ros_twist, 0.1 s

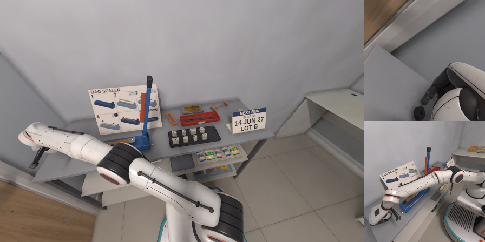R 548 740 824, 33 -10 -94, 31 95 0, 22, tips 21 36 176, 21 97 178, 9 62 105, -14 57 94, -30 56 84. Base. Camera 22 143 1449, 71 -15 -69, -20 -98 0

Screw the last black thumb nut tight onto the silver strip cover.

twist: {linear: {x: 0.001, y: 0.003, z: -0.003}, angular: {x: 0.00, y: 0.00, z: 0.00}}
gripper: {position: 0.011}
thumb: {thumb_x: 0.000, thumb_y: 0.009, thumb_z: 0.001}
index: {index_x: 0.000, index_y: -0.015, index_z: 0.001}
middle: {middle_x: 0.000, middle_y: 0.000, middle_z: 0.000}
ring: {ring_x: 0.000, ring_y: 0.000, ring_z: 0.000}
little: {little_x: 0.000, little_y: 0.000, little_z: 0.000}
cmd_vel: {linear: {x: 0.000, y: 0.000}, angular: {z: 0.00}}
